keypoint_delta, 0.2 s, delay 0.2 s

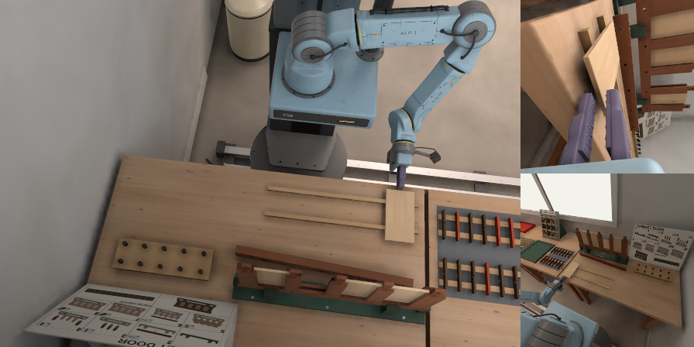R 383 1259 533, -13 18 -98, -2 -98 -17, 13. Base. Camera 1287, -2 91 41, 100 2 0

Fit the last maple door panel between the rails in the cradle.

R498505487500497500500497500 B500500500
